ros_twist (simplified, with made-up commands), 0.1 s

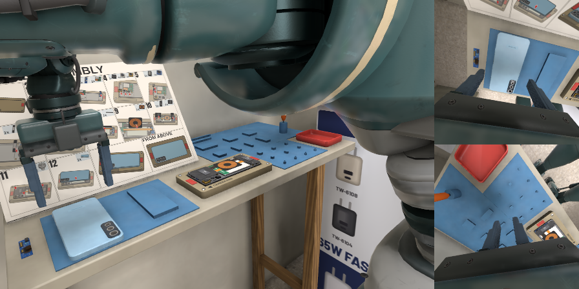R 410 -178 115, 0 0 -100, -86 51 0, 27. L 362 341 74, 0 0 -100, 1 -100 0, 92. Base. Camera -116 395 271, 77 -56 -31, -60 -80 -6

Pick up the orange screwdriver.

right_twist: {linear: {x: 0.072, y: -0.141, z: 0.055}, angular: {x: 0.01, y: 0.01, z: -0.51}}
right_gripper: {position: 0.027}
left_twist: {linear: {x: 0.000, y: 0.000, z: 0.000}, angular: {x: 0.00, y: 0.00, z: 0.00}}
left_gripper: {position: 0.092}
cmd_vel: {linear: {x: 0.000, y: 0.000}, angular: {z: 0.00}}
